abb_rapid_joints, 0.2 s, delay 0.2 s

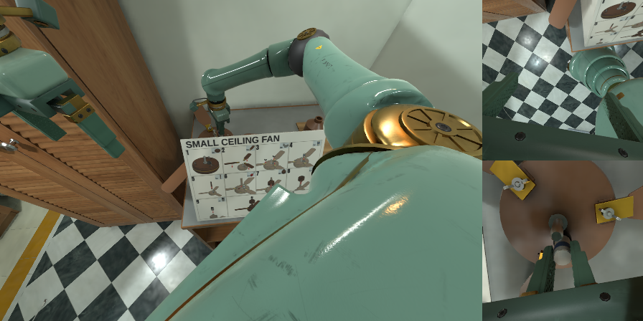R joints 96 48 -116 78 117 -76 -22, 527 -357 905, 1 1 -100, 95 -31 0, 21. L joints 120 12 -89 92 154 -117 58, 404 -4 1208, 0 0 -100, -89 -46 0, 110. Torso joints 367. Base. Head -46 54. Camera 106 -52 1393, 41 -42 -81, -72 -70 0
T_ROB_R: MoveAbsJ [95.6,48.4,-115.9,78.2,117.2,-75.7,-22.1], vmax, fine, tool0;
T_ROB_R: g_MoveTo 20.5;
T_ROB_L: MoveAbsJ [120.5,11.6,-88.7,92.2,153.8,-117.0,58.3], vmax, fine, tool0;
T_ROB_L: g_MoveTo 110.0;
Set_torso [366.9];
Set_base [0.0,0.0,0.0];
Set_head [-45.8,54.5];

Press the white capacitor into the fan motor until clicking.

T_ROB_R: MoveAbsJ [94.4,47.9,-115.7,77.1,116.7,-74.8,-22.8], vmax, fine, tool0;
T_ROB_R: g_MoveTo 0.0;
T_ROB_L: MoveAbsJ [120.4,11.4,-88.7,91.8,153.8,-117.1,58.2], vmax, fine, tool0;
Set_base [0.1,0.0,0.0];
